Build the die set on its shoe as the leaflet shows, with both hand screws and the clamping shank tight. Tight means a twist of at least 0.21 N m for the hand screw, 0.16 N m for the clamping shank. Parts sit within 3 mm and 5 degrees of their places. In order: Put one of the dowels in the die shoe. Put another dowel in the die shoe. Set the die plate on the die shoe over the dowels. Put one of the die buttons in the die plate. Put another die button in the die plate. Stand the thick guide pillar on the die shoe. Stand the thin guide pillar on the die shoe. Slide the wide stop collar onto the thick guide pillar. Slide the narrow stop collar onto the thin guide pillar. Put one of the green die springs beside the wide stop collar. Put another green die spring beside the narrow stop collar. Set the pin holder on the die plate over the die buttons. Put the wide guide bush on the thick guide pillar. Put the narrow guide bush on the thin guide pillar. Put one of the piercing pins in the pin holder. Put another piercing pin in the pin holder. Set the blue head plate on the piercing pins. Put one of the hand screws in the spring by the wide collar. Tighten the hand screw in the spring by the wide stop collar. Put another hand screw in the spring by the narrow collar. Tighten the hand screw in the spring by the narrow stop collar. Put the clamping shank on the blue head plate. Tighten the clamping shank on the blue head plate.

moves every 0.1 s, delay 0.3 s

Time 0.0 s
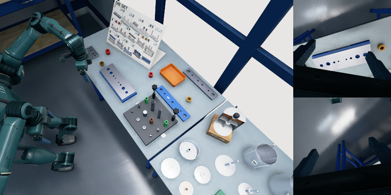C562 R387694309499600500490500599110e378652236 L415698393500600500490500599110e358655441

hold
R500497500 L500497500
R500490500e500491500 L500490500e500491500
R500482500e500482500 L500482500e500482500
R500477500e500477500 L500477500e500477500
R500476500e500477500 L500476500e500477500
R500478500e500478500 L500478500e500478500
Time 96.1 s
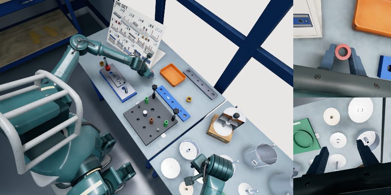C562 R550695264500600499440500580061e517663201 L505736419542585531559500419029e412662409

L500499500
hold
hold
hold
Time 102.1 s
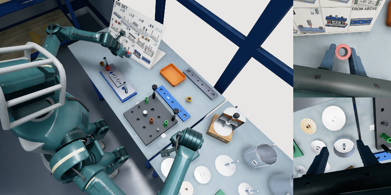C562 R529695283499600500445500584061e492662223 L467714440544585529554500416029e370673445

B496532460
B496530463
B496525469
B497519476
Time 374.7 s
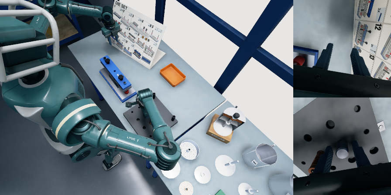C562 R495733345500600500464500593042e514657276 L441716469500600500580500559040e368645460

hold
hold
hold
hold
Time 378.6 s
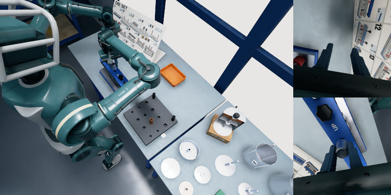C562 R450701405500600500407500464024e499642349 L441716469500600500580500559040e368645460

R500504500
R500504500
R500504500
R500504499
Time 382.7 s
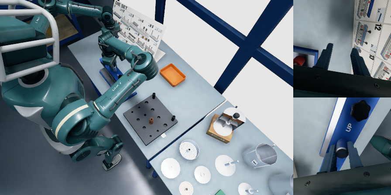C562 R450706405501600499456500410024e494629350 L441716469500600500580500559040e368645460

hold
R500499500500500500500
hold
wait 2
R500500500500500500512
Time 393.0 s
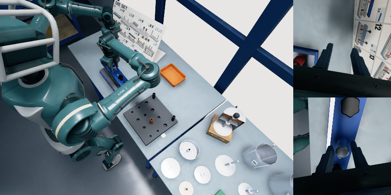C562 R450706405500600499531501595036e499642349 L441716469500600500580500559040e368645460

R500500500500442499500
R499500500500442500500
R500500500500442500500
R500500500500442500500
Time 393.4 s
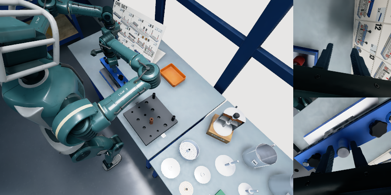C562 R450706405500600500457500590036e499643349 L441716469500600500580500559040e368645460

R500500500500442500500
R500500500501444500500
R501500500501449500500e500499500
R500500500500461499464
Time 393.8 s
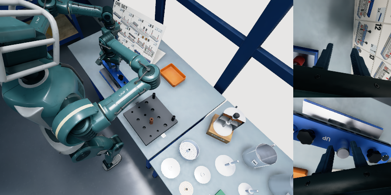C562 R450706405500600499403500526036e499645349 L441716469500600500580500559040e368645460

R500500501500480499500
R500500500500494500500
hold
hold
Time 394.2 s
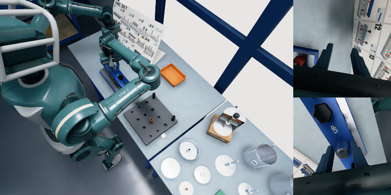C562 R450706405500600500412500452030e499646349 L441716469500600500580500559040e368645460

hold
R500500500500507500500
R500500500500523500500
R500500500500539500500
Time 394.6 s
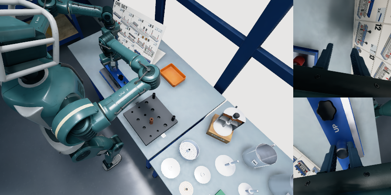C562 R450706405500600500413500451024e499646349 L441716469500600500580500559040e368645460

R501500500500550500500
R501500500500556501500
R501500500500558501500
R501500500500558501500
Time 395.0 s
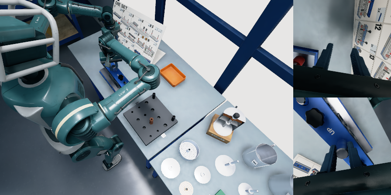C562 R449706405500600500400500499024e499645349 L441716469500600500580500559040e368645460

R501500500500558501500
R502500500500559501500e500494499
R502500500500559501500
R502500499500558501500
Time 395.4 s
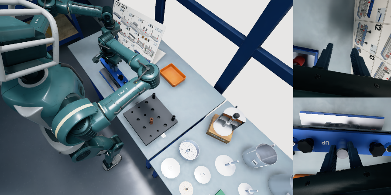C562 R449706405501600500426501567024e499645350 L441716469500600500580500559040e368645460

R502500499500559501500
R502500499500559501500
R502500499500558501500
R502500498500558501500
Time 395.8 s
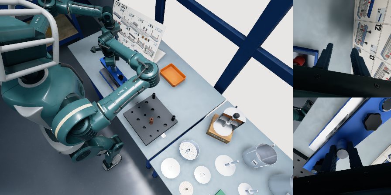C562 R449706405501600499503501600024e498642350 L441716469500600500580500559040e368645460

R502500498500558501500e501493497
R502500498500559501500
R502500498500559501500
R501500497500558500500
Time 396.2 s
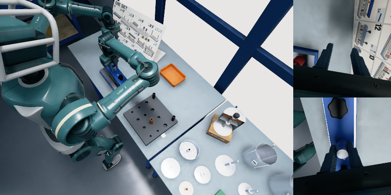C562 R449706406500600499578500563024e498641350 L441716469500600500580500559040e368645460

R501500497500558500500
R501500497500558501500
R501500497500558501500
R500500497500558500500
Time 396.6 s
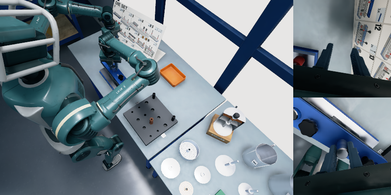C562 R450706406500600499598500482024e498638350 L441716469500600500580500559040e368645460

R500500498500558500500
R500500498500558501500e498489499
R500500498500558501500
R499500498500556501500
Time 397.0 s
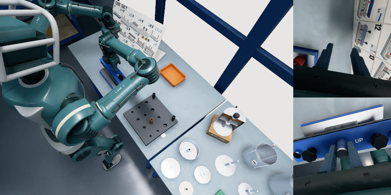C562 R450706406500600500550500414024e497636350 L441716469500600500580500559040e368645460

R499500498500550501500
R499500499500539501500
R500500499500521501500
hold
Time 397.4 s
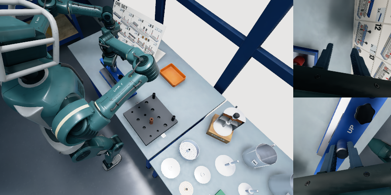C562 R450706405500600500462500408024e496631350 L441716469500600500580500559040e368645460

hold
R500500499500499500512
hold
hold
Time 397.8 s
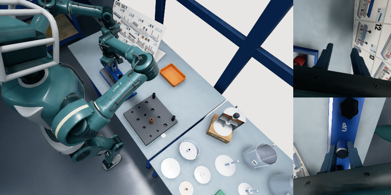C562 R450706405500600500445500416024e495630350 L441716469500600500580500559040e368645460

R500500500500500501500
R499500501500499501500
R500499501500486500500
R500498500500469500500
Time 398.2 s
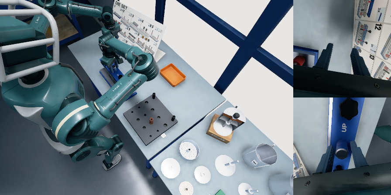C562 R450706405500600500446500416036e495630350 L441716469500600500580500559040e368645460

R500499500500455500500
R500500500501447500500
R500500500501444500500
R500500500500443500500
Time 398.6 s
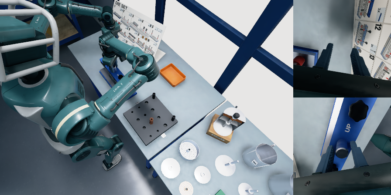C562 R450706405500600499473499404036e496631350 L441716469500600500580500559040e368645460

R500500500500443499500
R500500500501443499500
R499500500500443500500
R500500500500444500500
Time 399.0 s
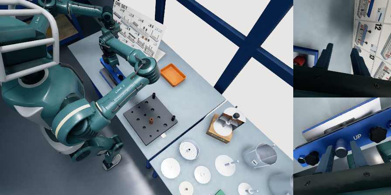C562 R450706405500600499553500415036e497635349 L441716469500600500580500559040e368645460

R500500500500443500500
R500500500500443500500
R500500500500443500500e501501499
R500500500501443500500
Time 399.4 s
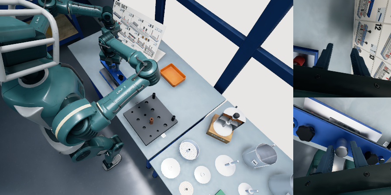C562 R450706405500600500599500483036e498638349 L441716469500600500580500559040e368645460

R500500500501443500500
R500500500500443500500
R500500500500443500500
R500500500500444500500
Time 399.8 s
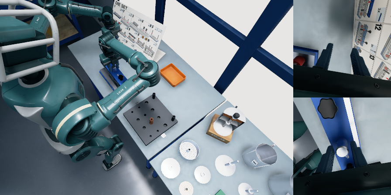C562 R450706405500600500571500570036e499640349 L441716469500600500580500559040e368645460

R500500500500448500500
R500500501500455500464
R500500501501471500500
R500500500500488500500
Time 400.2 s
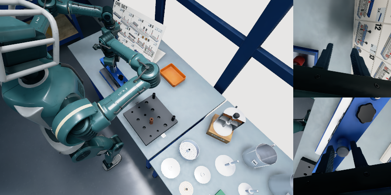C562 R450706405500600499506501600036e499642349 L441716469500600500580500559040e368645460

hold
R500500499500501500500
R500500499500515500500
R500500499500532500500
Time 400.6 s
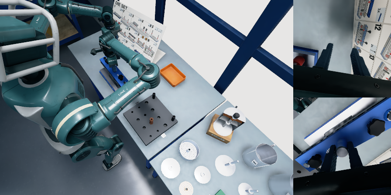C562 R450706405500600500471500596024e499644349 L441716469500600500580500559040e368645460

R500500499500545500500
R500500499500553500500e499493500
R500500499499556500500
R500500499499557500500
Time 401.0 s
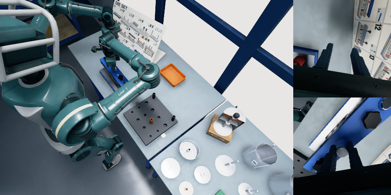C562 R450706405500600500502500600024e499643349 L441716469500600500580500559040e368645460

R500500499499557500500
R500500499499557501500
R500500500499557501500
R500500500500500500500
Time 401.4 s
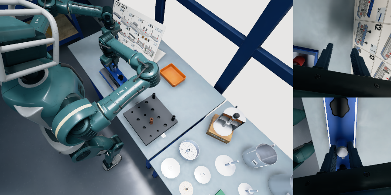C562 R450706405500600500575500566024e499641349 L441716469500600500580500559040e368645460

hold
hold
hold
hold
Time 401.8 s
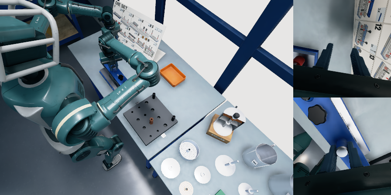C562 R449706405500600500592500538024e498640349 L441716469500600500580500559040e368645460

R500500500500501500500
R500500500500509500500
R500500500500517500500
R500500500500514500500
R500500500500507500500
hold
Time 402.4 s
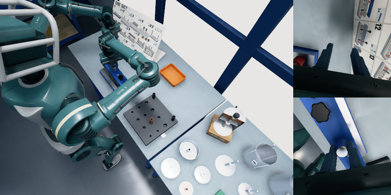C562 R449706405500600500593500535024e498640349 L441716469500600500580500559040e368645460

hold
R500500500500501500514
hold
hold
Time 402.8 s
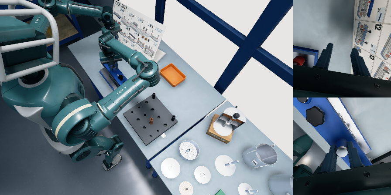C562 R449706405500600500597500524024e498640350 L441716469500600500580500559040e368645460

hold
hold
hold
R500494500
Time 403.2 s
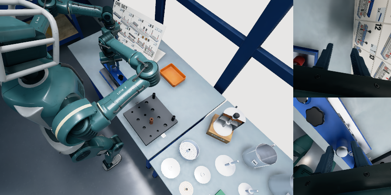C562 R449706405500600500597500523038e498640350 L441716469500600500580500559040e368645460

R500486500500500500512
R501474499
R502464497
R507458492
R512456487
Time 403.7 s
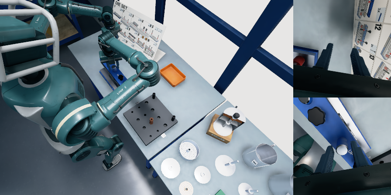C562 R449703405500600500597500523040e498639349 L441716469500600500580500559040e368645460

R518458482
R520461479
R520465478
R519470479
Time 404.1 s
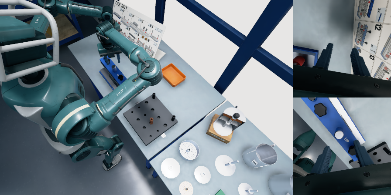C562 R453684401500600500597500523050e501629341 L441716469500600500580500559040e368645460

R515479484e506489480
R509487490
R504494496
hold
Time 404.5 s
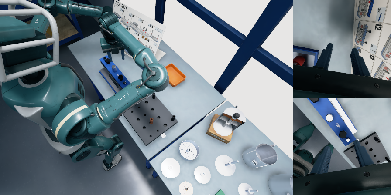C562 R461671393500600500597500523050e505624333 L441716469500600500580500559040e368645460

hold
hold
hold
hold
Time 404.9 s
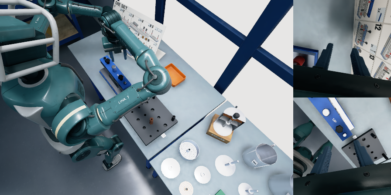C562 R463667390500600500597500523050e506622329 L441716469500600500580500559040e368645460

hold
hold
hold
hold
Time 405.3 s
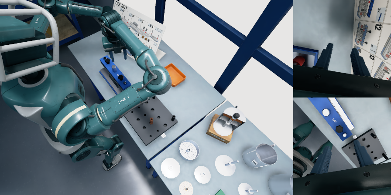C562 R463667391500600500597500523050e506622330 L441716469500600500580500559040e368645460

hold
hold
hold
hold
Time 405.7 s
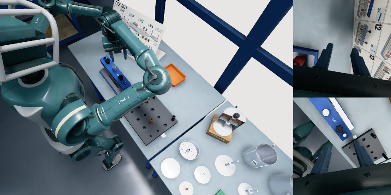C562 R463667391500600500597500523050e506622330 L441716469500600500580500559040e368645460

done
